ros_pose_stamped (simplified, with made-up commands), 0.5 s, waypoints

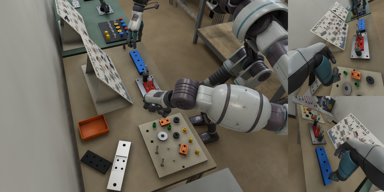R 611 -123 140, 1 -1 -100, 58 82 0, 71, tips 21 12 153, 34 103 155, 9 104 155. L 607 420 143, 0 -2 -100, -71 70 -1, 7, tips 24 -39 133, 26 -78 136, 8 -54 93. Base. Camera 756 941 885, -12 -64 -76, -98 18 0
right_pose: {position: {x: 0.6113, y: -0.1227, z: 0.1403}, orientation: {x: 0.304, y: 0.953, z: -0.001, w: 0.005}}
right_gripper: {position: 0.0709}
right_thumb: {thumb_x: 0.0214, thumb_y: 0.0123, thumb_z: 0.1533}
right_index: {index_x: 0.0339, index_y: 0.1032, index_z: 0.1547}
right_middle: {middle_x: 0.0092, middle_y: 0.1039, middle_z: 0.1549}
left_pose: {position: {x: 0.6072, y: 0.4198, z: 0.1433}, orientation: {x: 0.387, y: -0.922, z: 0.007, w: 0.005}}
left_gripper: {position: 0.0073}
left_thumb: {thumb_x: 0.0241, thumb_y: -0.0387, thumb_z: 0.1328}
left_index: {index_x: 0.0261, index_y: -0.0783, index_z: 0.1355}
left_middle: {middle_x: 0.0084, middle_y: -0.0545, middle_z: 0.0928}
base: {forward: 0.0000, left: 0.0000, turn_left: 0.000}

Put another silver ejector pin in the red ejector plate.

right_pose: {position: {x: 0.6117, y: -0.1231, z: 0.1404}, orientation: {x: 0.304, y: 0.953, z: -0.002, w: 0.005}}
right_gripper: {position: 0.0713}
right_thumb: {thumb_x: 0.0215, thumb_y: 0.0120, thumb_z: 0.1533}
right_index: {index_x: 0.0339, index_y: 0.1035, index_z: 0.1547}
right_middle: {middle_x: 0.0092, middle_y: 0.1041, middle_z: 0.1550}
left_pose: {position: {x: 0.6255, y: 0.5492, z: 0.1272}, orientation: {x: 0.554, y: -0.833, z: -0.003, w: -0.005}}
left_gripper: {position: 0.0078}
left_thumb: {thumb_x: 0.0242, thumb_y: -0.0379, thumb_z: 0.1328}
left_index: {index_x: 0.0257, index_y: -0.0781, index_z: 0.1355}
left_middle: {middle_x: 0.0080, middle_y: -0.0539, middle_z: 0.0921}
base: {forward: 0.0001, left: 0.0001, turn_left: 0.000}
